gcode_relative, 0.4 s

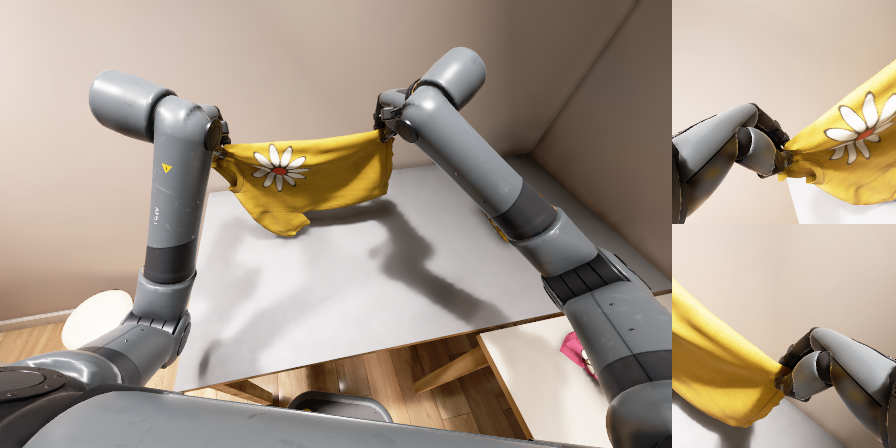R 659 -45 1082, 21 9 -97, 90 37 23, 0, tips 18 41 122, 24 58 125, 6 56 124, -13 52 121. L 557 298 1086, 23 4 -97, -96 -18 -23, 0, tips 18 -41 122, 24 -57 124, 6 -57 124, -13 -52 121. Base. Camera 126 8 1406, 62 7 -78, 11 -99 0

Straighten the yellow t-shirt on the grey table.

T1 G91 G1 X31.0 Y7.2 Z35.3 A0.6 B-1.3 C0.9 S0.0
T2 G91 G1 X29.5 Y9.7 Z35.4 A0.2 B-1.3 C-0.9 S0.0
